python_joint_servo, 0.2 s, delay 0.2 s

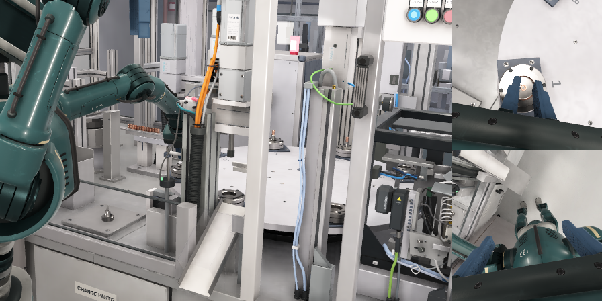R joints 159 2 -104 60 -23 115 -116, 288 12 657, 0 0 -100, 0 -100 0, 110. L joints 108 21 133 54 -141 -33 -172, 539 680 217, 25 47 -84, 89 -46 1, 21. Torso joints 508. Camera 139 -1038 696, 29 92 -25, 95 -29 4
right.servo_j([2.772, 0.042, -1.819, 1.045, -0.409, 2.008, -2.018])
right.gripper.move(0.110)
left.servo_j([1.877, 0.368, 2.320, 0.939, -2.458, -0.568, -2.997])
left.gripper.move(0.021)
torso.move(0.508)

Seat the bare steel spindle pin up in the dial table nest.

left.servo_j([1.829, 0.383, 2.348, 0.932, -2.433, -0.527, -3.012])
